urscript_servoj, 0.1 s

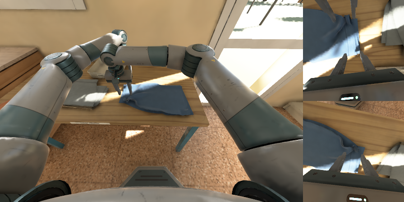R joints 93 -5 -91 82 -97 89 86, 593 168 85, 17 0 -99, -1 100 0, 61. L joints 88 19 -83 54 90 -102 -144, 743 183 81, -17 0 -99, -1 100 0, 52. Torso joints 510. Base. Head 0 49. Camera 134 2 532, 66 0 -76, 0 -100 0
servoj([1.6182, -0.0914, -1.5851, 1.4251, -1.6955, 1.5502, 1.5075]) # right
rq_move(134) # right
servoj([1.5434, 0.3270, -1.4495, 0.9342, 1.5787, -1.7779, -2.5150]) # left
rq_move(151) # left
set_torso([0.510])
set_base([0.000, 0.000, 0.0000])
set_head([0.0014, 0.8511])

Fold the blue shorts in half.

servoj([1.6040, -0.0423, -1.5898, 1.4638, -1.6915, 1.5459, 1.4974]) # right
servoj([1.5215, 0.3274, -1.4484, 0.9617, 1.5719, -1.7615, -2.4892]) # left
